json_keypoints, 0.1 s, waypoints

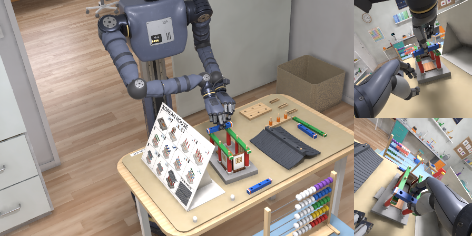R 478 121 169, 13 -1 -99, 99 -2 13, 13, tips 14 32 124, 24 60 125, 6 61 125, -10 43 56, -22 42 51. L 366 189 121, 38 -29 -88, -92 -18 -34, 31, tips 15 -23 124, 23 -69 125, 6 -70 125, -10 -40 66, -21 -39 59. Base. Camera 1919 -541 1263, -80 26 -55, 36 93 -9
{"right": {"points": [461.9, 122.6, 288.4, 461.3, 121.8, 167.3, 494.3, 121.0, 171.7], "thumb": [14.1, 31.8, 124.0], "index": [23.5, 59.7, 125.5], "middle": [6.1, 60.6, 125.2], "ring": [-10.1, 42.8, 55.5], "little": [-22.0, 42.2, 50.7]}, "left": {"points": [320.1, 223.1, 227.0, 342.1, 184.2, 112.8, 389.4, 193.5, 130.2], "thumb": [14.5, -23.3, 124.2], "index": [23.3, -69.4, 125.0], "middle": [6.0, -69.8, 125.2], "ring": [-9.8, -40.2, 66.0], "little": [-21.1, -39.0, 59.5]}, "base": [0.0, 0.0, 0.000]}

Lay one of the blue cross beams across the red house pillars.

{"right": {"points": [460.7, 122.6, 286.1, 467.9, 121.6, 165.9, 487.9, 121.4, 168.8], "thumb": [16.2, 45.8, 119.9], "index": [22.3, 53.4, 123.2], "middle": [5.6, 54.5, 123.0], "ring": [-9.6, 41.6, 56.4], "little": [-21.5, 42.2, 50.6]}, "left": {"points": [321.1, 222.4, 227.2, 343.0, 183.4, 112.9, 390.3, 192.4, 130.4], "thumb": [14.7, -22.5, 124.2], "index": [23.3, -68.9, 125.0], "middle": [6.0, -69.8, 125.1], "ring": [-9.8, -40.3, 65.2], "little": [-20.9, -39.0, 59.5]}, "base": [0.0, 0.0, -0.001]}
